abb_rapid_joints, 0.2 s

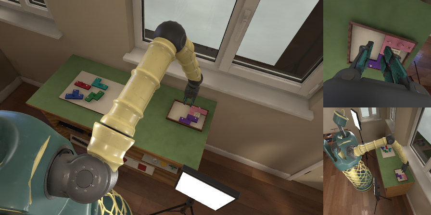R joints 113 17 -18 84 20 -29 -25, 750 -548 107, 1 0 -100, -26 -97 0, 31. Torso joints 832. Base. Camera -86 -411 1200, 57 3 -82, 13 -99 6
MoveAbsJ [113.0,17.3,-17.5,84.4,20.5,-29.0,-25.4], vmax, fine, tool0;
g_MoveTo 30.5;
Set_torso [831.6];
Set_base [0.0,0.0,0.0];

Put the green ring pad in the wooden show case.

MoveAbsJ [113.4,12.7,-16.7,87.9,23.3,-27.2,-23.1], vmax, fine, tool0;
Set_torso [832.5];
Set_base [-0.1,0.0,0.0];
